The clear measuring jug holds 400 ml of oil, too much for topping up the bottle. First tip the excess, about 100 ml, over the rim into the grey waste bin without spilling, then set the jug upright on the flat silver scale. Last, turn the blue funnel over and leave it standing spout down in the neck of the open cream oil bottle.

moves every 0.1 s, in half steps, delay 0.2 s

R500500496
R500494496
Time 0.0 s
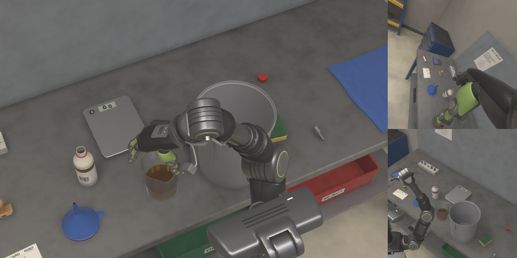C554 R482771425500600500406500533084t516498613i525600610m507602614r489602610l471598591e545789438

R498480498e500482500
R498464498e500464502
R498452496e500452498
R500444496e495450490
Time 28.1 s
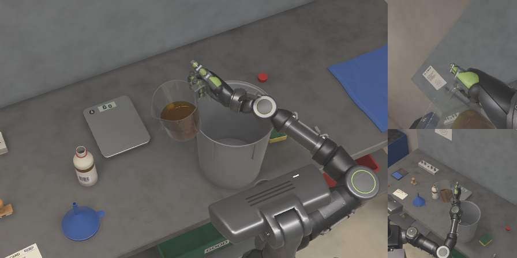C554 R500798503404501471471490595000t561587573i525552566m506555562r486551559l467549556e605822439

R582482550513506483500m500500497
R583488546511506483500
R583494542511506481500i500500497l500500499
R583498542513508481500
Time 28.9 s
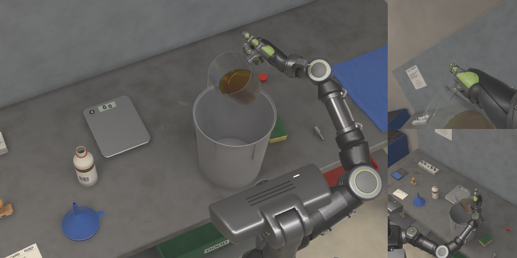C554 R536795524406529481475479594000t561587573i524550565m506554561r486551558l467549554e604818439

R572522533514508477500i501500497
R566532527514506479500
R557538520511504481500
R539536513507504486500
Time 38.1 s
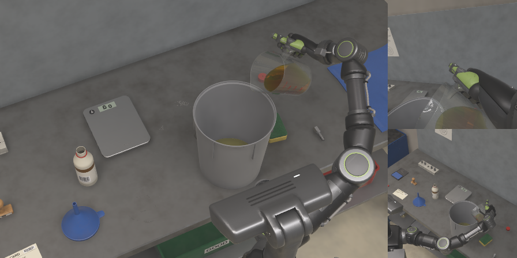C554 R562808535431571489473489596000t562587573i524549563m506553559r486551557l467549554e599807444

R487488489507500486500m500501497
R489488491505500488500
R490492493503500492500
R494494496502500494500
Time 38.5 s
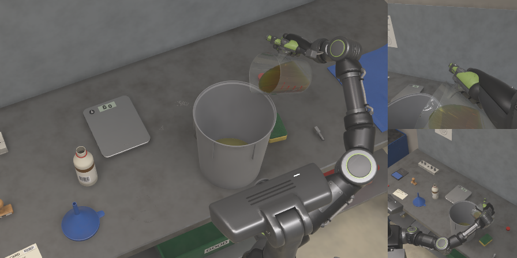C554 R560807533439579492472487595000t562586573i525549563m506552559r486550557l467549554e600805441

R496496496r500500498
hold
hold
hold
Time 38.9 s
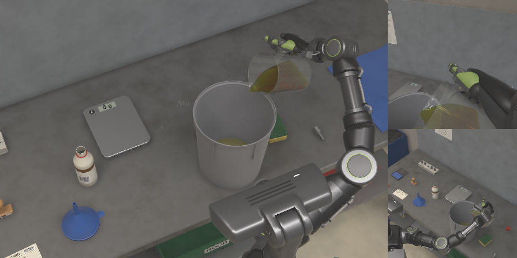C554 R559806533442581494471487595000t562586573i525549563m506552559r486550557l467549554e600803441

hold
Rm500501497
hold
hold
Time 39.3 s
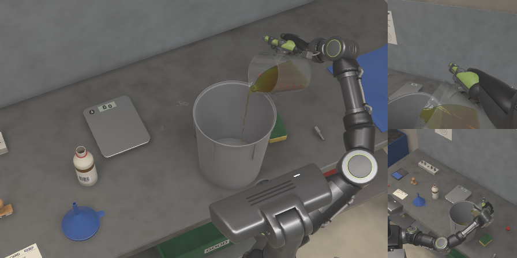C554 R559806533442581494471487595000t562586573i525549562m506552558r486550557l467549554e600803441

hold
hold
R500498498500500500500
R504500500498500504500
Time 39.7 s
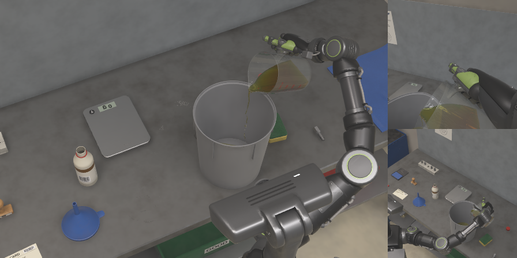C554 R559806533442581494471487595000t563586573i525549562m506552558r486550557l467549554e600803441

R508502503493500512500
R512504503491500517500
R514506505488500521500
R516504507488500523500
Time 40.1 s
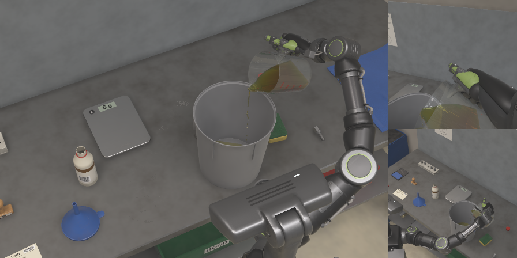C554 R560807534439579492472488595000t563586573i525549562m506552558r486550557l467549554e600805442

R516506507486500525500
R516506505486500525500
R508502501491500517500
R500498498
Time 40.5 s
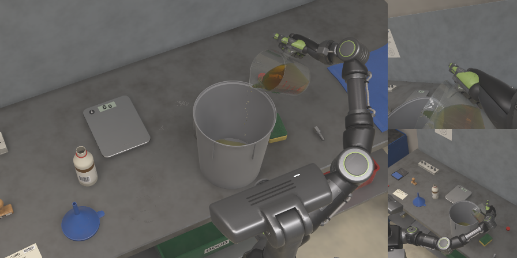C554 R563808535426566485473491596000t563586573i525549562m506552558r486550557l467549554e598809445

hold
hold
hold
hold
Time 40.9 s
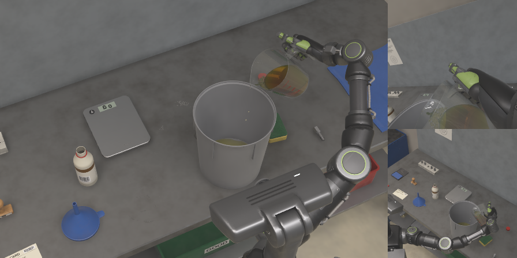C554 R565809536421559483474493596000t563586573i525549562m506552558r486550557l467549554e598811447

hold
R494494498500500502500
R490488499498502504500
R482478505495504510500
